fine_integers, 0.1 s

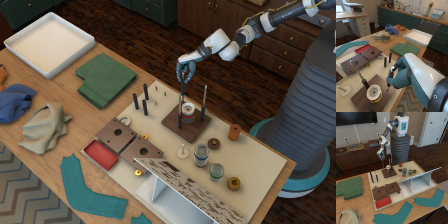R 516 -513 243, 48 13 -87, 35 -94 5, 5, tips 15 31 124, 16 58 126, 7 45 63, -10 43 57, -21 41 52. Base. Camera 1173 -17 1199, -42 -38 -83, -63 77 -3
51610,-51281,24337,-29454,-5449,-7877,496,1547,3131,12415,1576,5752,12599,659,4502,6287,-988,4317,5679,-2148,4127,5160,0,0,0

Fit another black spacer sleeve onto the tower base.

51615,-51263,20264,-29461,-5453,-7899,0,1641,3916,12208,1685,4932,12351,653,4485,6250,-996,4329,5665,-2108,4122,5175,2,-8,-1
